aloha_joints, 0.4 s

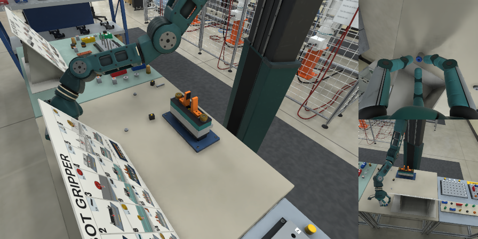R joints -11 30 50 41 -38 150, 597 199 44, 3 37 -93, -90 -38 -19, 27, tips 0 -22 152, 19 11 152, -19 11 152. Torso joints 767. Base. Camera 330 658 551, -13 -72 -68, -99 15 4
[-0.191, 0.530, 0.866, 0.724, -0.662, 2.613, 0.18, 0.000, -0.022, 0.152, 0.019, 0.011, 0.152, -0.019, 0.011, 0.152, 0.767, 0.000, 0.000, 0.000]

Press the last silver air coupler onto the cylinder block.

[-0.190, 0.570, 0.702, 0.849, -0.573, 2.460, 0.18, 0.000, -0.022, 0.152, 0.019, 0.010, 0.152, -0.019, 0.011, 0.152, 0.767, 0.000, 0.000, 0.000]
